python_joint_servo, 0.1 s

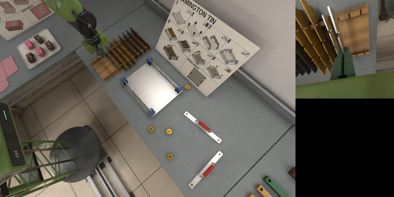R joints -15 43 120 1 17 -81, 723 180 937, 0 1 -100, -100 -9 0, 2. Torso joints 755. Base. Camera 707 -361 1556, 12 30 -95, 83 -56 -7
arm.servo_j([-0.264, 0.756, 2.089, 0.016, 0.293, -1.409])
arm.gripper.move(0.002)
torso.move(0.755)
base.move(0.000, 0.000, 0.000)

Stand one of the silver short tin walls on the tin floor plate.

arm.servo_j([-0.262, 0.731, 2.086, 0.015, 0.322, -1.383])
arm.gripper.move(0.000)
